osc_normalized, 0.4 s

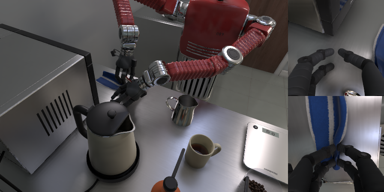R 576 -276 26, 17 -2 -98, -98 13 -17, 0, tips 18 -6 147, 18 8 147, -18 7 147, -18 -7 148. L 707 -238 26, 32 -66 -68, -91 -40 -4, 7, tips 18 11 146, 18 -12 146, -18 -11 146, -18 80 142. Camera 1174 105 609, -66 -30 -69, -45 89 4

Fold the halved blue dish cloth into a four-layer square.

[-0.038, 0.004, -0.056, 0.000, 0.000, 0.000, 1.00, 0.000, 0.000, 0.000, 0.000, 0.000, 0.000, 0.000, 0.000, 0.000, 0.000, 0.000, 0.000, 0.000, 0.000, 0.000, 0.000, 0.000, 0.000, 0.90, 0.000, 0.000, 0.000, 0.000, 0.000, 0.000, 0.000, -0.006, -0.001, 0.000, -0.067, 0.039]
